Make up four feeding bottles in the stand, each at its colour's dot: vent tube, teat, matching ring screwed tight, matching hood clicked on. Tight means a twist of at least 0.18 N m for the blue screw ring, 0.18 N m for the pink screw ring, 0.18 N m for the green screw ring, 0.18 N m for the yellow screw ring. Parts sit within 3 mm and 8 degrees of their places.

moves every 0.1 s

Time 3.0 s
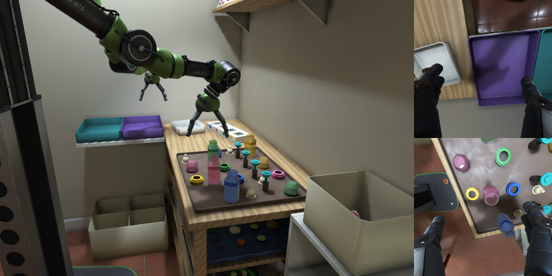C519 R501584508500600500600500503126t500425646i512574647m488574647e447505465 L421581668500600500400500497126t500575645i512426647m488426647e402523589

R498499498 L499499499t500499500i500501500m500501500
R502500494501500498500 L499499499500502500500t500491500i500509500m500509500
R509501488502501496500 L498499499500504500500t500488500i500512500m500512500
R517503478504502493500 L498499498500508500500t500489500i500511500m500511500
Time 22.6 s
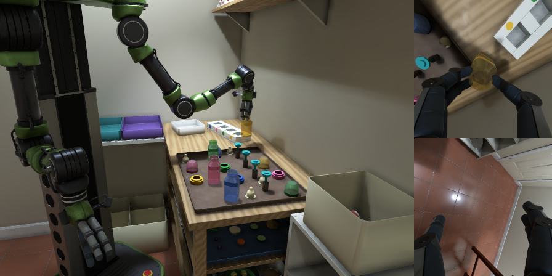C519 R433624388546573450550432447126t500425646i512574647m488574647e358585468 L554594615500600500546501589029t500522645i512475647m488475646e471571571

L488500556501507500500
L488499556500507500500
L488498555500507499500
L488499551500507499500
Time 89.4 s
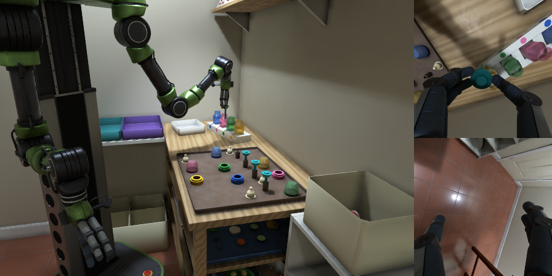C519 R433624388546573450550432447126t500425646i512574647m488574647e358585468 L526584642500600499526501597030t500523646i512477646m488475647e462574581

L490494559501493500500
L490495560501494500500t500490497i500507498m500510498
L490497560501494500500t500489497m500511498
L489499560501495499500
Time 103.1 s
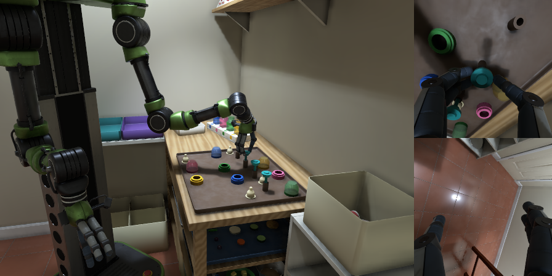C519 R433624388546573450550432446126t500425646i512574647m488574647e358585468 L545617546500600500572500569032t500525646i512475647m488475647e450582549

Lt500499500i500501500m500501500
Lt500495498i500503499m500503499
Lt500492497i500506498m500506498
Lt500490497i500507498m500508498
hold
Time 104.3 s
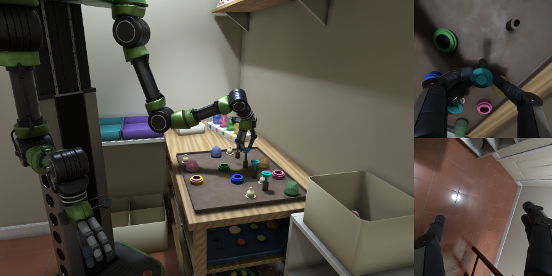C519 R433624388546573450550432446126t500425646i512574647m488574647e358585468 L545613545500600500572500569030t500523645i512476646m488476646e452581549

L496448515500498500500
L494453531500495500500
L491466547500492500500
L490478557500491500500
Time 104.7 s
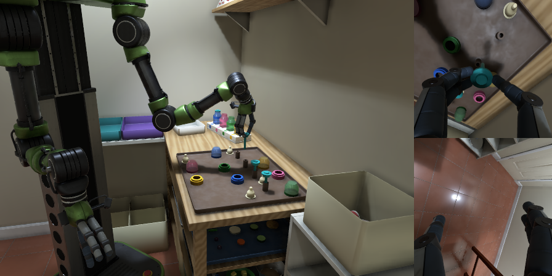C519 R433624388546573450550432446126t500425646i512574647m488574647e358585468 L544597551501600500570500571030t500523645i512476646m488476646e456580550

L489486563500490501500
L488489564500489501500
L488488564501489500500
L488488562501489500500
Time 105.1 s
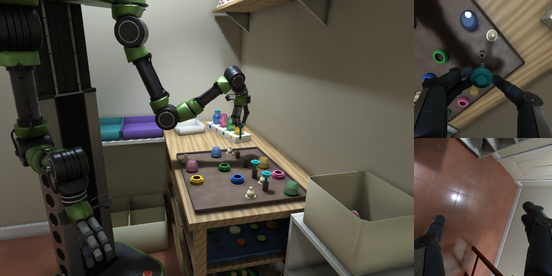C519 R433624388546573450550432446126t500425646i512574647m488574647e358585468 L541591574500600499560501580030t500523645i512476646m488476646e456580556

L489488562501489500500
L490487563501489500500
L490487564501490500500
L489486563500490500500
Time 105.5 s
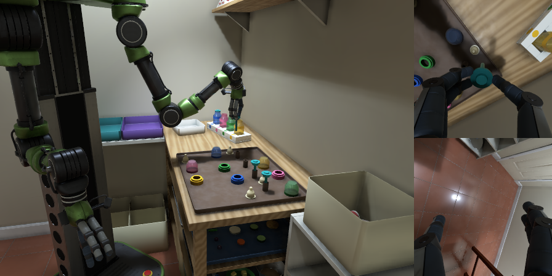C519 R433624388546573450550432446126t500425646i512574647m488574647e358585468 L538587595500600500549500587030t500523645i512476646m488476646e459579563

L488487563500490500500
L487488563501490500500
L488490564501491500500
L489492565501491500500
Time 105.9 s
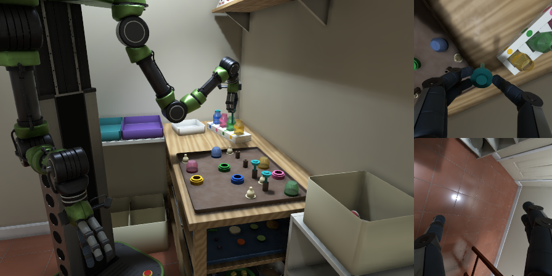C519 R433624388546573450550432447126t500425646i512574647m488574647e358585468 L535584617500600499539500592030t500523645i512476646m488476646e462576571

L490494566501492500500
L491496566501492500500
L491497565500493500500
L490497564500493500500
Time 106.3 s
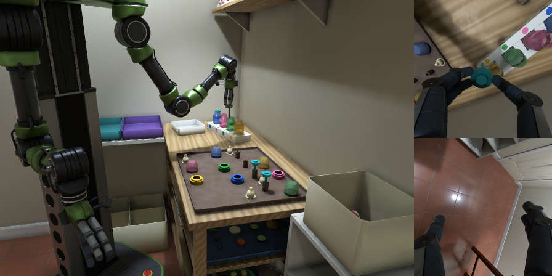C519 R433624388546573450550432447126t500425646i512574647m488574647e358585468 L532583639500600499531501595030t500523645i512476646m488476646e465572582

L491498563501494499500
L492499563501494499500
L493499563501495499500
L492498562501495500500
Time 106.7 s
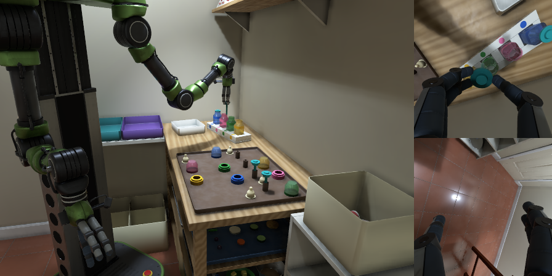C519 R433624388546573450550432447126t500425646i512574647m488574647e358585468 L530583660500600499524501597030t500523645i512476646m488476646e468566593

L492499558501496500500
L493500551
L495505537501498499500
L497508523
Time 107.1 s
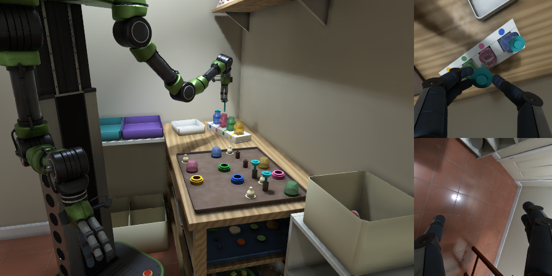C519 R433624388546573450550432447126t500425646i512574647m488574647e358585468 L528583678500600499520501598030t500523645i512476646m488476646e470559602

L498507511
hold
hold
L498500500
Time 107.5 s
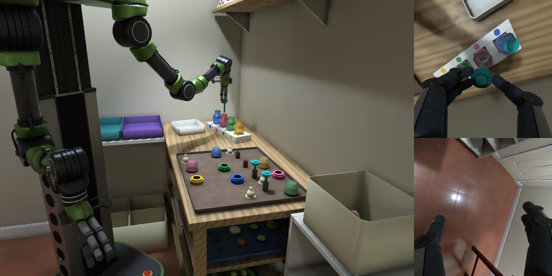C519 R433624388546573450550432446126t500425646i512574647m488574647e358585468 L528585681500600500520500598030t500523645i512476646m488476646e469558604

hold
hold
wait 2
L499500500
L499502500
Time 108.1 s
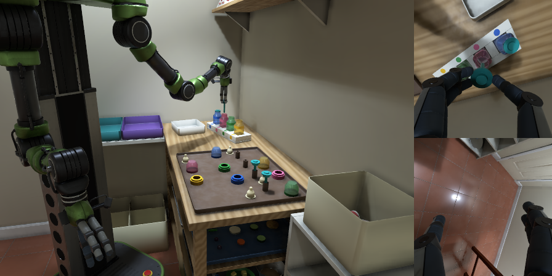C519 R433624388546573450550432447126t500425646i512574647m488574647e358585468 L528585681500600500520500598030t500523645i512476646m488476646e469558603

L499504500499500500500
L499505500
L499505500
L499505500
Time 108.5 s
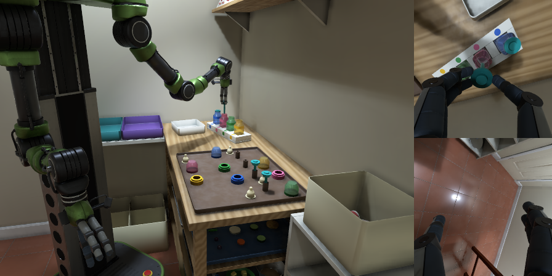C519 R433624388546573450550432447126t500425646i512574647m488574647e358585468 L528587681500600499520501598030t500523645i512476646m488476646e469558604

L499506500499500500500
L499507500
L499507500
L498506499
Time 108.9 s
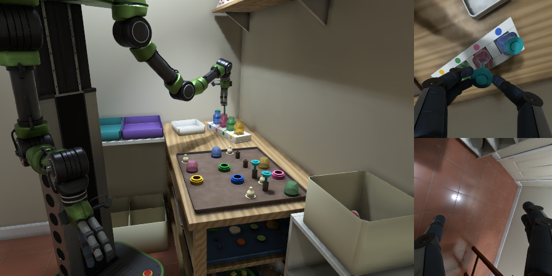C519 R433624388546573450550432447126t500425646i512574647m488574647e358585468 L529590681500600498520502598030t500523645i512476646m488476646e469558603

L498506499
L498506499
L499506499
L499506500
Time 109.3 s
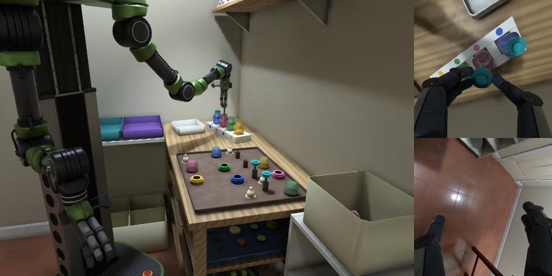C519 R433624388546573450550432447126t500425646i512574647m488574647e358585468 L528592681500600498520502598030t500523645i512476646m488476646e469559603

L499506500
L499506500
L499506499
L499506499
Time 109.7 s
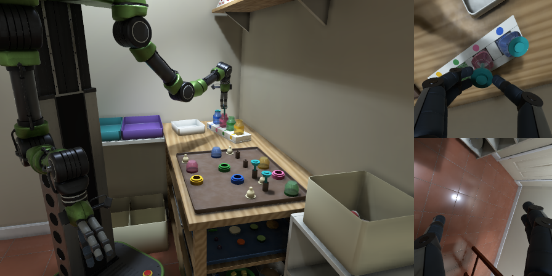C519 R433624388546573450550432447126t500425646i512574647m488574647e358585468 L529595681500600498520502598030t500523645i512476646m488476646e468559603

L499506499
L499506499
L498506500
L498506500
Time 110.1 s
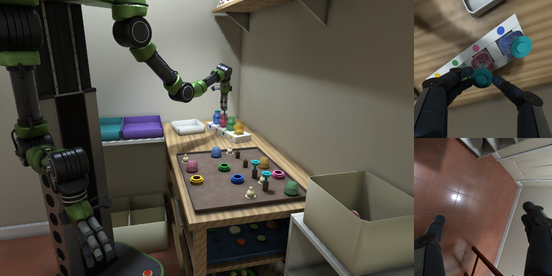C519 R433624388546573450550432447126t500425646i512574647m488574647e358585468 L529597681500600498520502598030t500523645i512476646m488476646e468560602

L498506500
L498506500
L499506500
L499506500
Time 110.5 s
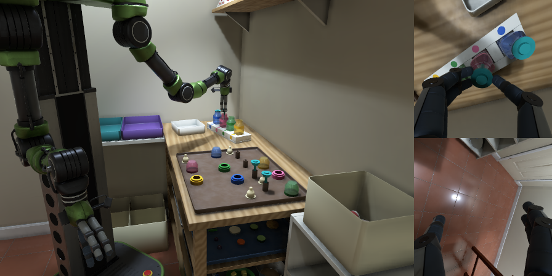C519 R433624388546573450550432447126t500425646i512574647m488574647e358585468 L528599681500600498520502598030t500523645i512476646m488476646e468560602

L499507499
L498507499
L498507499
L498506500
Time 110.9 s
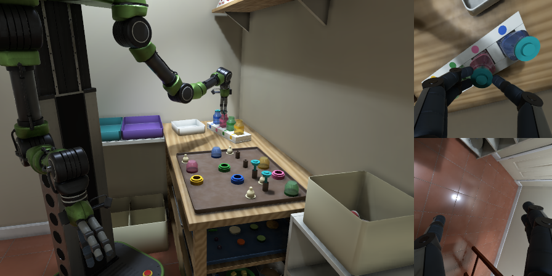C519 R433624388546573450550432447126t500425646i512574647m488574647e358585468 L528602681500600498520502598030t500523645i512476646m488476646e467561602

L498505500
L499504500
L499504500
L499503499
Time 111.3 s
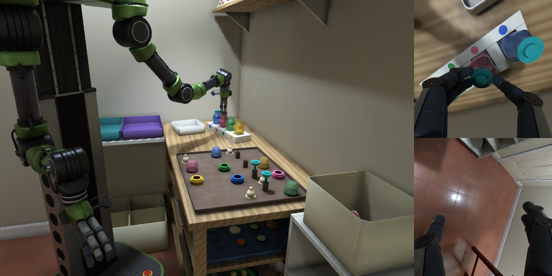C519 R433624388546573450550432447126t500425646i512574647m488574647e358585468 L528604681500600498520502598030t500523645i512476646m488476646e467561601

L499502499
L498501499
L498501500
L499501500
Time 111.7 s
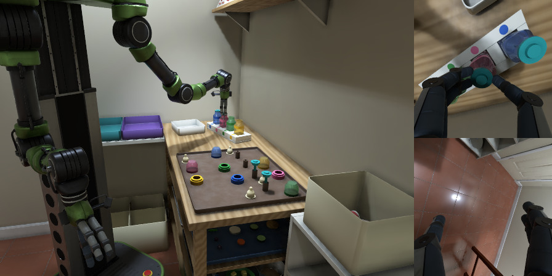C519 R433624388546573450550432447126t500425646i512574647m488574647e358585468 L528605681500600498520502598030t500523645i512476646m488476646e467561601

hold
L499501500
L499499500
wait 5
L498499500t500494498i500507498m500507498
Lt500498499i500502499m500503499
Lt500501500i500499500m500499500
Lt500502500i500498500m500498500
Lt500503500i500496500m500496500
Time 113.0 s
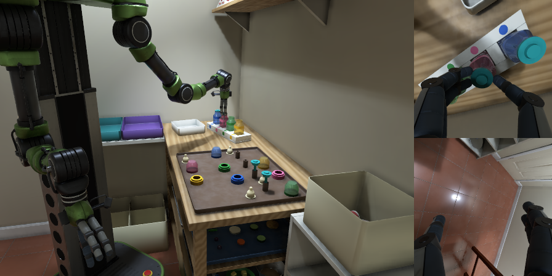C519 R433624388546573450550432447126t500425646i512574647m488574647e358585468 L528605681500600498520502598034t500525645i512475646m488474646e467561601

Lt500504500i500496500m500496500
Lt500510500i500491500m500490500
Lm500493500
hold
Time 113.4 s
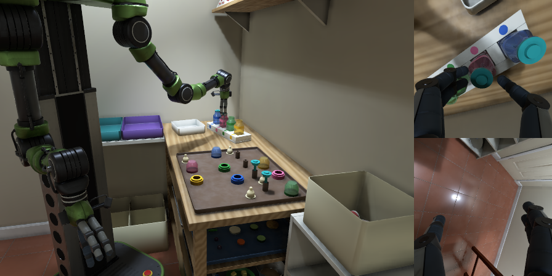C519 R433624388546573450550432447126t500425646i512574647m488574647e358585468 L528605681500600498520502598050t500534645i512467646m488466646e467561601

Lm500498500
L499498500
L499491500
L499482499
L501473490500501500500
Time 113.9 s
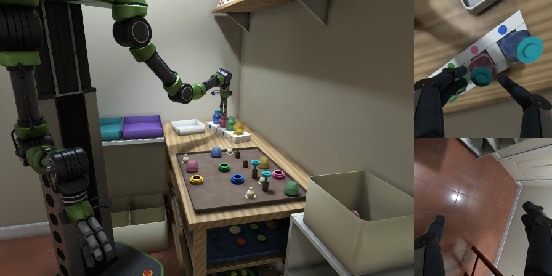C519 R433624388546573450550432447126t500425646i512574647m488574647e358585468 L528603681500600498520502598053t500536645i512465646m488465646e467561602

L505470478500502500500
L509477462500504500500
L513487449500505500500
L514496441500506500500
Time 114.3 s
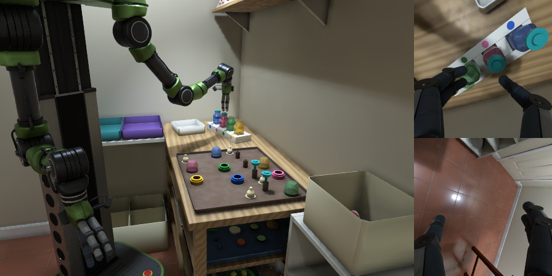C519 R433624388546573450550432447126t500425646i512574647m488574647e358585468 L531596673500600499523501597053t500536645i512465646m488465646e467564596

L515499438500507500500
L515499437500508500500
L515499437499508500500
L514500436499508500500
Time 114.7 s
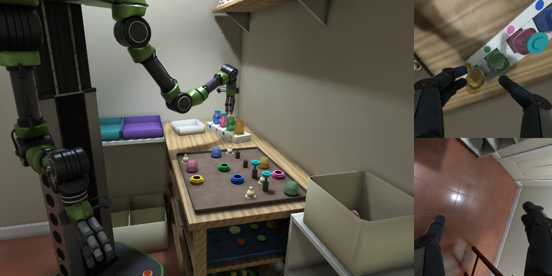C519 R433624388546573450550432447126t500425646i512574647m488574647e358585468 L537595650500600499532501595053t500536645i512465646m488465646e466570585

L514501437499508500500
L513502436500509500500
L512502436500509500500
L510502436500509500500
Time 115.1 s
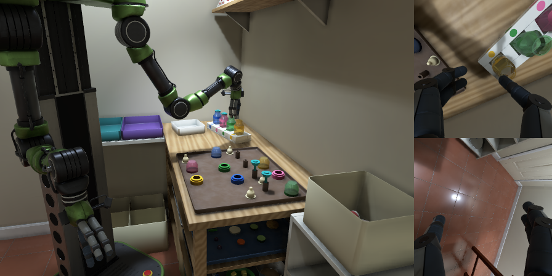C519 R433624388546573450550432447126t500425646i512574647m488574647e358585468 L541596629500600500541500591053t500536645i512465646m488465646e464574576

L508502436499509500500
L507503435499510500500
L507504435499510500500
L507504434500510500500
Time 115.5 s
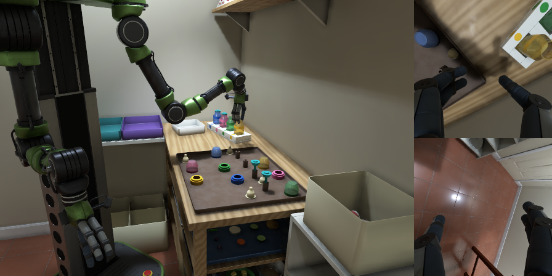C519 R433624388546573450550432447126t500425646i512574647m488574647e358585468 L544597607500600499551501586053t500536645i512465646m488465646e461577567

L506503435500510500500
L504503435500511500500
L503504435499511500500
L503505435499511500500
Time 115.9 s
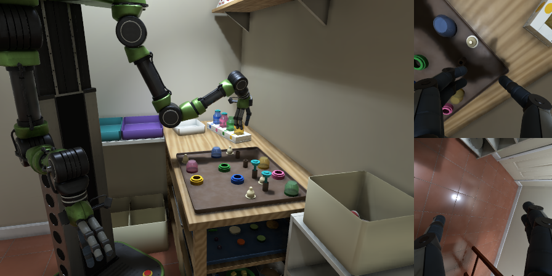C519 R433624388546573450550432446126t500425646i512574647m488574647e358585468 L546599585500600500561500579053t500536645i512465646m488465646e458579559

L504504436499512500500
L505504436500512500500
L505505436500512500500
L505505435500511500500
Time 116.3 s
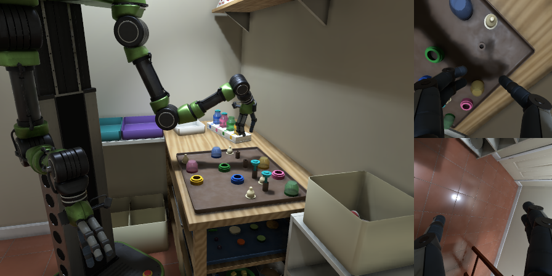C519 R433624388546573450550432446126t500425646i512574647m488574647e358585468 L548600564500600500571500570053t500536645i512465646m488465646e457580553

L505505436499511499500
L505504435499511499500
L505505436499511500500
L505505436500511500500
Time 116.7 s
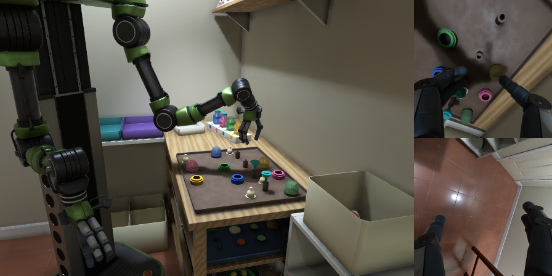C519 R433624388546573450550432446126t500425646i512574647m488574647e358585468 L550602542500600500579500561053t500536645i512465646m488465646e458579547

L505505437500511500500
L504509443499510500500
L503515453499508500500
L501519469
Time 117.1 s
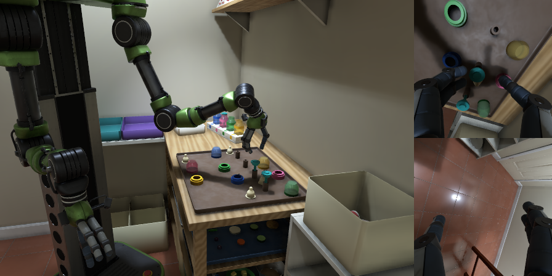C519 R433624388546573450550432446126t500425646i512574647m488574647e358585468 L551605524500600500585500552053t500536645i512465646m488465646e460578541

L500521485
L499516495
hold
hold
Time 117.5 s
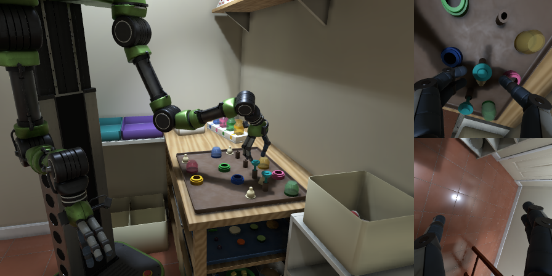C519 R433624388546573450550432446126t500425646i512574647m488574647e358585468 L552611518499600500587500550053t500536645i512465646m488465646e459578540

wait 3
L499499501
hold
L499499502
hold
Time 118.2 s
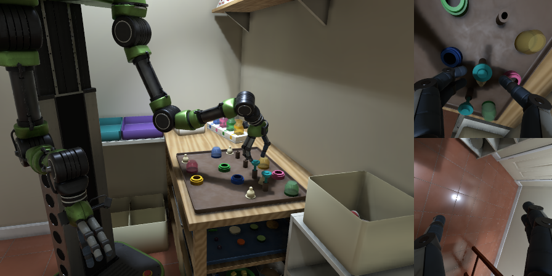C519 R433624388546573450550432446126t500425646i512574647m488574647e358585468 L552612519500600500587500550053t500536645i512465646m488465646e459578541

hold
hold
L500503500
L500506500
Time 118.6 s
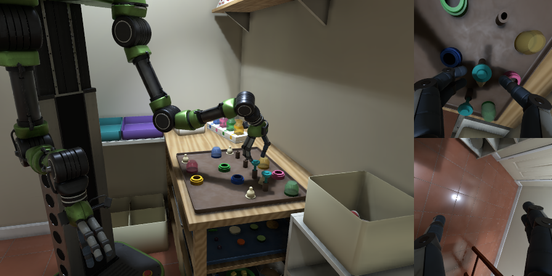C519 R433624388546573450550432446126t500425646i512574647m488574647e358585468 L552612519500600500587500550053t500536645i512465646m488465646e459578541

L499510500
L498511500500500499500
L498511500
L498508500
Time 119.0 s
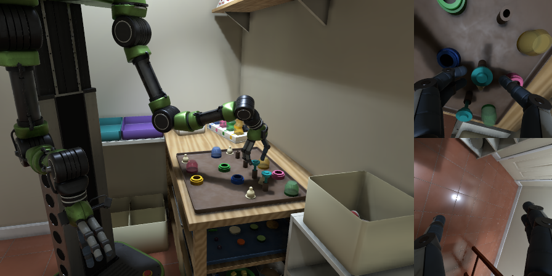C519 R433624388546573450550432446126t500425646i512574647m488574647e358585468 L552616519500600500587500550053t500536645i512465646m488465646e458579541

L499505500
hold
hold
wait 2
Lt500495500i500504500m500505500
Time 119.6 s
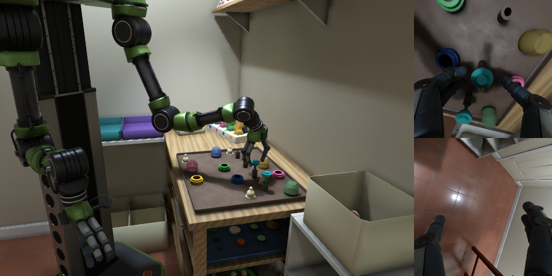C519 R433624388546573450550432446126t500425646i512574647m488574647e358585468 L552617519500600500587500550053t500536645i512465646m488465646e457579541

hold
Li500504500
Lt500496500i500504500m500505500
Lt500496500i500504500m500505500
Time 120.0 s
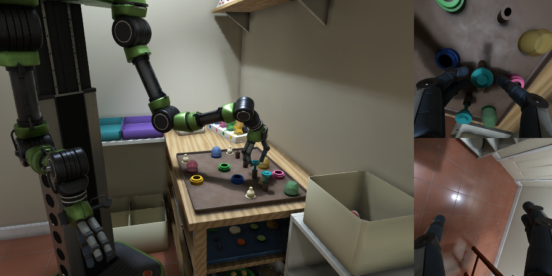C519 R433624388546573450550432446126t500425646i512574647m488574647e358585468 L552617519500600500587500550044t500531645i512469646m488470646e457579541

Lt500496500i500504500
Lt500496500i500504500m500504500
Lt500496500i500504500m500504500
Lt500496500i500504500m500504500
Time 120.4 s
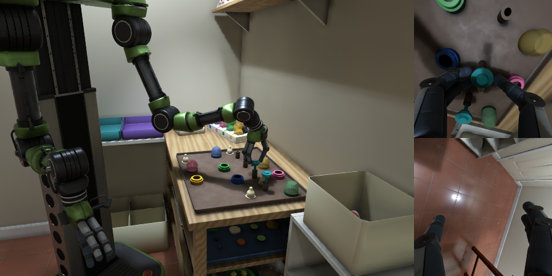C519 R433624388546573450550432446126t500425646i512574647m488574647e358585468 L552617519500600500587500550035t500526645i512473646m488475646e457579541

Lt500499500i500504500m500501500
Lt500501500i500504500m500499500
Lt500497500i500501500m500502500
Lt500493498i500503499m500505499
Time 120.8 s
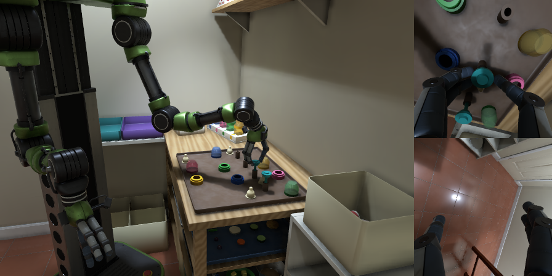C519 R433624388546573450550432446126t500425646i512574647m488574647e358585468 L551617519500600500587500550033t500526645i512476647m488475647e457579541

Lt500492498m500506499
Lt500494498m500504499
Li500504499m500505499
L499498501t500494499i500505499
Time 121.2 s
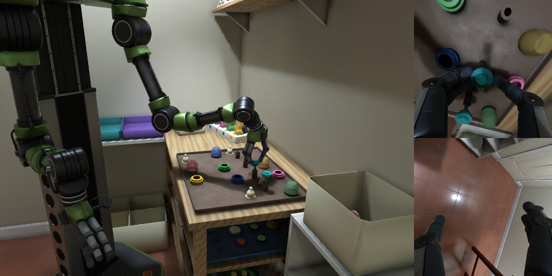C519 R433624388546573450550432446126t500425646i512574647m488574647e358585468 L552617519500600500587500550031t500524645i512476646m488476647e457579541

L499490501m500506499
L499479501
L499464500t500494498m500506498
L499454502
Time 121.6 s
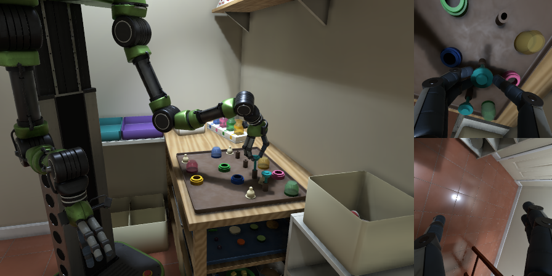C519 R433624388546573450550432446126t500425646i512574647m488574647e358585468 L551609519501600500587500550031t500524645i512476646m488476647e458578541

L497451514500498500500t500493498i500505499
L495454530500496500500
L493465546500494501500i500506498m500507498
L492475556500492501500t500492498i500507498
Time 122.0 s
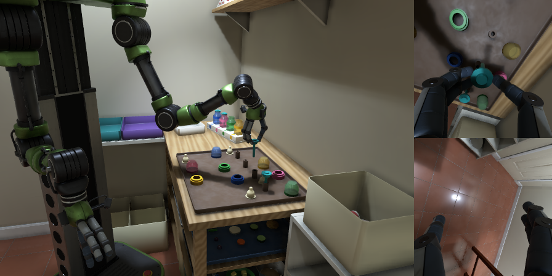C519 R433624388546573450550432446126t500425646i512574647m488574647e358585468 L551596526501600500585500553031t500524645i512476646m488476646e461577542

L491484560500490501500
L490488561500490500500
L490490562501489500500
L490490563501489500500
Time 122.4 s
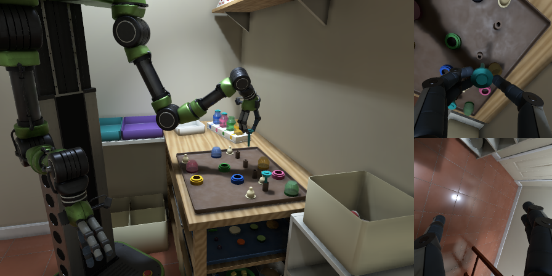C519 R433624388546573450550432446126t500425646i512574647m488574647e358585468 L548591549500600499577500563030t500524645i512476646m488476646e460579548

L490490564501489500500
L490489563500489500500
L490489563500489500500
L491489563501489500500
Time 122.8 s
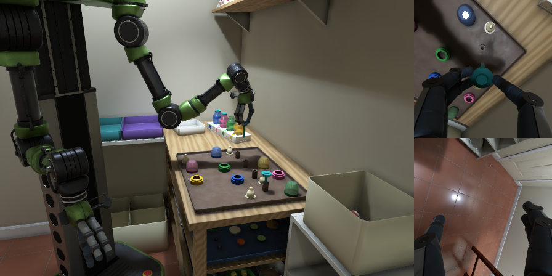C519 R433624388546573450550432446126t500425646i512574647m488574647e358585468 L545588570500600499569500573030t500524645i512476646m488476646e460579555

L491489563501489500500
L491489563501489500500
L491489564500489500500
L491490564500489500500
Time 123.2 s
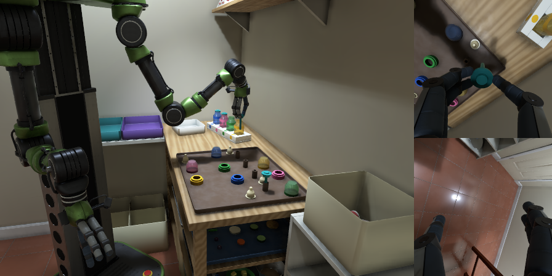C519 R433624388546573450550432446126t500425646i512574647m488574647e358585468 L543585592500600499559500581030t500524645i512476646m488476646e462578562

L491492565501490500500
L492493564501490500500
L493495564501490500500
L494496563501491500500
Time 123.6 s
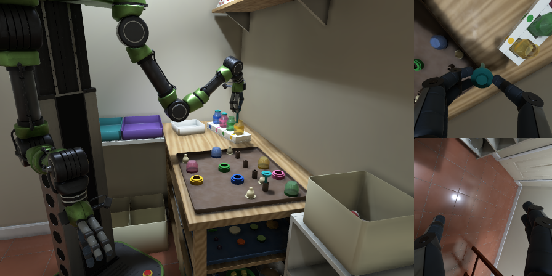C519 R433624388546573450550432447126t500425646i512574647m488574647e358585468 L541583611500600499550500586030t500524645i512476646m488476646e465575570

L494497564501491500500
L494497564500492500500
L494497564500492500500
L494498564501493500500
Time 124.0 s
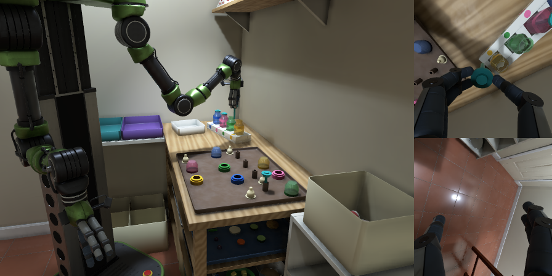C519 R433624388546573450550432447126t500425646i512574647m488574647e358585468 L540582635500600499540501591030t500524645i512476646m488476646e468571580

L494498564501493500500
L493498562501493500500
L494499557501494499500
L495501550501495499500
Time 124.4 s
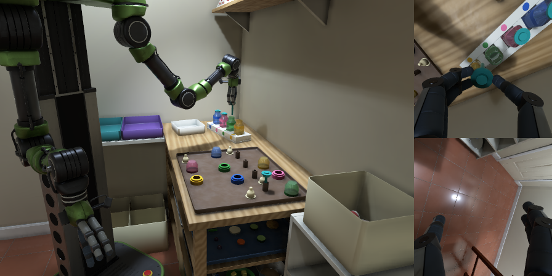C519 R433624388546573450550432447126t500425646i512574647m488574647e358585468 L538583655500600499534501594030t500524645i512476646m488476646e471565590

L496505536
L497509522
L498508511
L499504504
